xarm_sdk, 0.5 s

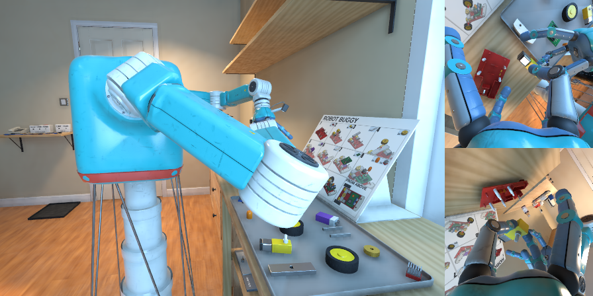R 405 -47 944, 36 81 -46, 5 47 88, 15, tips 0 -12 122, 76 0 122, 0 16 122, -75 0 121. L 448 0 986, -4 -39 -92, -10 -91 39, 46, tips 0 30 123, 96 0 108, 0 -30 123, -92 0 112. Base. Camera 63 -761 1111, 27 95 -17, 96 -27 -1
right.set_servo_cartesian([405.2, -47.3, 943.7, 117.4, 7.7, 160.0])
right.set_gripper_position(103)
right.move_thumb(0.0, -12.3, 122.4)
right.move_index(75.7, 0.0, 121.8)
right.move_middle(0.0, 16.4, 122.2)
right.move_ring(-74.9, 0.0, 121.5)
left.set_servo_cartesian([447.7, -0.1, 985.9, 156.8, -0.1, -6.1])
left.set_gripper_position(310)
left.move_thumb(0.0, 29.7, 123.0)
left.move_index(96.1, 0.0, 108.4)
left.move_middle(0.0, -29.7, 123.1)
left.move_ring(-92.1, 0.0, 112.1)
base.move(0.0, 0.0, 0.0)

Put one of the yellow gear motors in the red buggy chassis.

right.set_servo_cartesian([400.8, -34.4, 945.2, 112.4, 8.1, 159.3])
right.set_gripper_position(5)
right.move_thumb(0.0, 11.7, 105.5)
right.move_index(75.6, 0.0, 121.9)
right.move_middle(0.0, -18.9, 94.7)
right.move_ring(-74.9, 0.0, 121.4)
left.set_servo_cartesian([446.0, -6.0, 991.6, 155.3, 0.0, -6.1])
left.set_gripper_position(312)
left.move_thumb(0.0, 29.9, 122.8)
left.move_index(95.6, 0.0, 108.8)
left.move_middle(0.0, -30.1, 123.2)
left.move_ring(-96.1, 0.0, 108.2)
